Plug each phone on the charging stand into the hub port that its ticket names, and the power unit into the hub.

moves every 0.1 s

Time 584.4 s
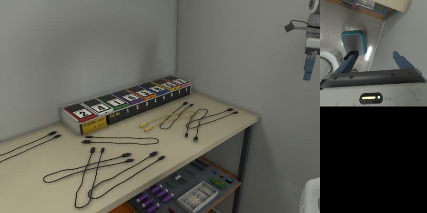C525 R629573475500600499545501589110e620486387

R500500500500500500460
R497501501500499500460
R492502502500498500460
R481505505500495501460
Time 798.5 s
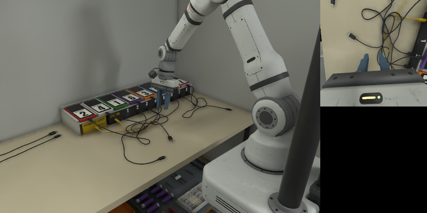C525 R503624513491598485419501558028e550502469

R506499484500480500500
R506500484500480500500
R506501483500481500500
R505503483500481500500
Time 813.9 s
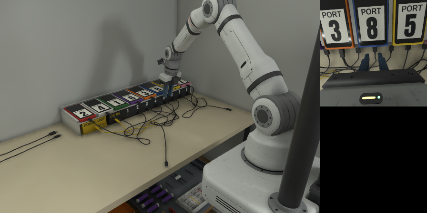C525 R511631566487598512571500570024e552518491

R513482464499481500500
R512486464499480500500
R509489464500480500500
R506493464500480500500
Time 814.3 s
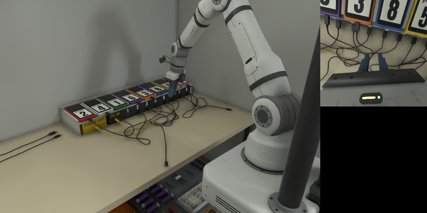C525 R515626553485598509552501585024e556508482

R501496465500481499500
R498499467499481499500
R496501467499481500500
R496501468499480500500
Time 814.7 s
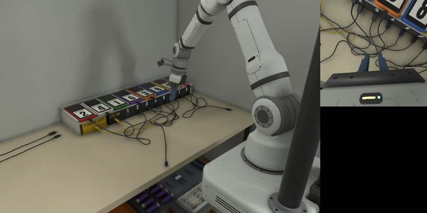C525 R515625538483599504525501597024e557503476

R496500468500480500500
R495501469500480500500
R495501469500481500500
R495501469500481500500
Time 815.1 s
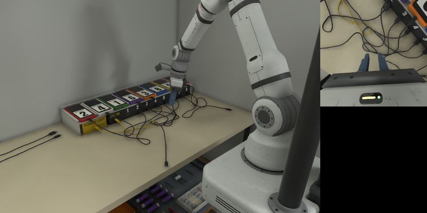C525 R513625525483599499497500600024e557500470

R495501468500481500500
R496501468499480500500
R496501468499480500500
R496501468500481500500
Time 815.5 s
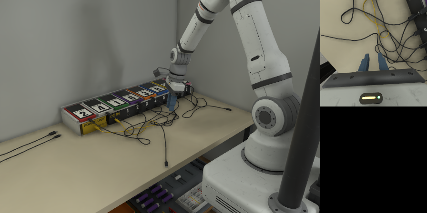C525 R512625514484599495474501597024e556498465

R495501467500481500500
R495502467500481500500
R495501468499480500500
R495500468499480500500
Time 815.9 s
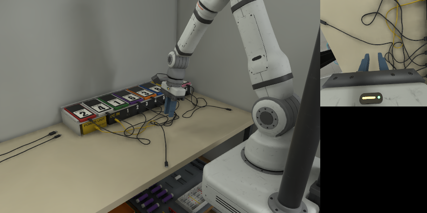C525 R510626501486599491449500586024e555496460

R495500469499481500500
R495502470500481500500
R495502470500481500500
R495501469500480500500
